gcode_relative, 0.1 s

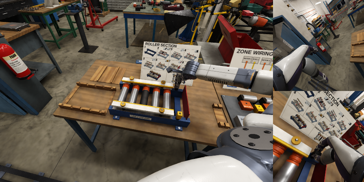R 504 -536 125, 2 -2 -100, 78 -63 3, 9, tips 15 34 124, 24 56 126, 7 58 126, -10 43 56, -22 42 51. L 441 395 485, 42 0 -91, -91 0 -42, 96, tips 15 12 123, 21 -106 124, 4 -106 125, -13 -107 122, -28 -104 102. Base. Camera 121 -37 654, 61 -31 -72, -45 -89 0

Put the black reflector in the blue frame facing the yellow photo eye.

T1 G91 G1 X0.2 Y0.0 Z-1.2 A0.0 B0.0 C0.0 S0.0
